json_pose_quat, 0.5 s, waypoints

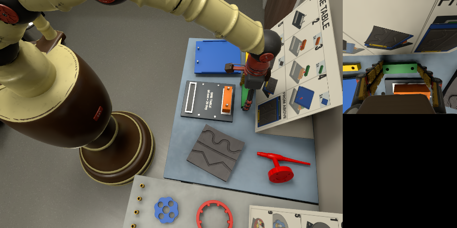R 745 244 18, -1 0 -100, 21 -98 0, 95. Camera 719 -203 793, -26 34 -91, 93 35 -13
{"arm": {"position": [0.745, 0.244, 0.018], "rotation": [0.001, -0.994, -0.107, 0.003], "gripper": 0.095}}

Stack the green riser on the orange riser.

{"arm": {"position": [0.734, 0.236, 0.057], "gripper": 0.085}}
